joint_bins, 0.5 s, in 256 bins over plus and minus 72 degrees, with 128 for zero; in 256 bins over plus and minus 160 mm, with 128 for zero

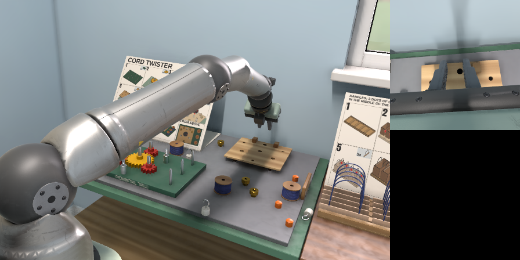R joints 18 70 25 44 -25 30 -1, 889 -120 108, 65 0 -76, 0 -100 0, 26. Torso joints 480. Base. Camera -250 -387 539, 84 40 -38, 44 -89 5

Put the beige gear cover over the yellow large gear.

128 134 129 124 128 123 125 249 128 128 128 128
